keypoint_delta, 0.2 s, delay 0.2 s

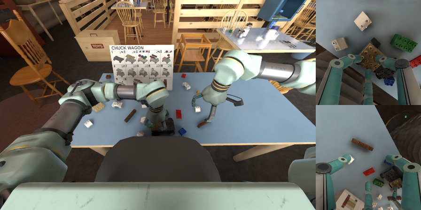R 229 420 299, 0 100 0, -91 0 -41, 93, tips 0 -54 146, 47 27 146, -48 27 147. L -8 502 263, 0 100 0, 24 0 97, 37, tips 0 27 146, 23 -13 146, -23 -13 145. Base. Head 0 52. Camera 1280, 0 79 62, 100 0 0

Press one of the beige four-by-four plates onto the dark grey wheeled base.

Rt500500501i500500500m500500500 L501494501504500520494500479t500510501i508495501m490494501 B500500500 E501500
